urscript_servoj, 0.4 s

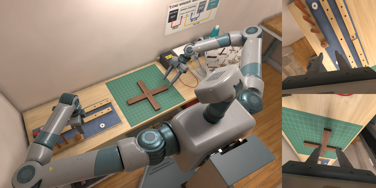R joints 106 47 -126 110 -53 42 -62, 539 -146 106, -10 57 -82, -99 -16 1, 60. L joints 74 84 -76 123 87 -88 114, 431 476 115, 0 -1 -100, 97 -26 1, 52. Torso joints 733. Base. Camera -155 410 1101, 54 -27 -80, -42 -90 3
servoj([1.8456, 0.8236, -2.1915, 1.9125, -0.9172, 0.7247, -1.0880]) # right
rq_move(135) # right
servoj([1.2831, 1.4696, -1.3303, 2.1491, 1.5229, -1.5386, 1.9865]) # left
rq_move(151) # left
set_torso([0.733])
set_base([0.000, 0.000, 0.0000])

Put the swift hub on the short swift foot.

servoj([1.7005, 0.7970, -2.1763, 1.8664, -0.9416, 0.5489, -1.0701]) # right
servoj([1.2073, 1.5298, -1.3698, 2.0829, 1.4767, -1.4344, 1.9402]) # left
set_base([0.000, 0.000, -0.0005])
